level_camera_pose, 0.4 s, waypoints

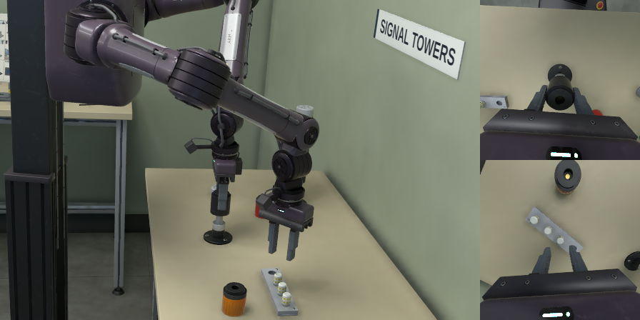R 148 679 1299, 0 100 0, -82 0 57, 36. L 5 671 1534, 0 100 0, -12 0 99, 49. Base. Camera 1538, 3 34 94, 100 -8 0
R537670575500600500418500557036 L501668633500600500488500599049 B500500500

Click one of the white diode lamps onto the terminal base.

R537672575 L501668634500600500491500600039 B501501500
